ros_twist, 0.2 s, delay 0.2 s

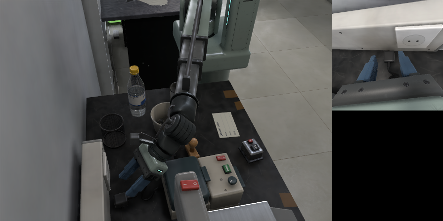R 456 747 95, 71 22 -67, 24 -97 -7, 53. Camera 430 1193 818, -13 -70 -70, -98 18 0

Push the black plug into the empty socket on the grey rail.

twist: {linear: {x: 0.032, y: 0.016, z: -0.081}, angular: {x: 0.08, y: -0.02, z: 0.00}}
gripper: {position: 0.049}
